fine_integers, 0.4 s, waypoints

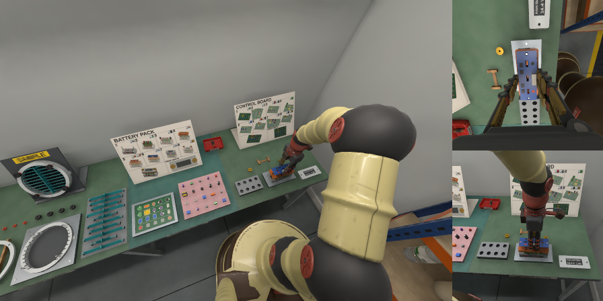R 464 -159 121, 0 0 -100, -96 -27 0, 42. Base. Camera 47 186 938, 56 -3 -83, -5 -100 0
46353,-15867,12135,25027,-18986,40,4232,0,0,0

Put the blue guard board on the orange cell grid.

46370,-15907,11398,25029,-18988,48,3611,15,10,1
